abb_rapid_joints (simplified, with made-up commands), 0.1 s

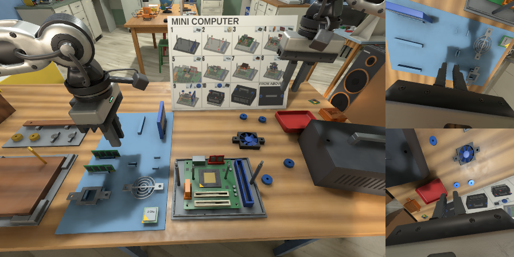R joints 107 53 -95 88 -80 100 -129, 480 -300 147, 0 0 -100, 27 96 0, 17. L joints 103 43 -96 113 -80 89 -23, 395 144 85, -1 -1 -100, -100 5 1, 16. Torso joints 379. Base. Head -6 45. Camera 121 -8 370, 71 -7 -70, -10 -100 0
T_ROB_R: MoveAbsJ [107.4,52.9,-94.6,87.6,-79.7,99.6,-129.3], v10, fine, tool0;
T_ROB_R: g_MoveTo 16.8;
T_ROB_L: MoveAbsJ [102.7,42.5,-96.0,112.8,-80.0,88.5,-23.5], v10, fine, tool0;
T_ROB_L: g_MoveTo 15.7;
Set_torso [378.8];
Set_base [0.0,0.0,0.0];
Set_head [-5.6,44.6];

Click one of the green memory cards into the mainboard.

T_ROB_R: MoveAbsJ [107.3,52.9,-94.7,87.6,-79.8,99.4,-129.3], v10, fine, tool0;
T_ROB_L: MoveAbsJ [102.4,48.3,-98.4,112.8,-81.9,87.8,-28.8], v300, fine, tool0;
Set_torso [379.8];
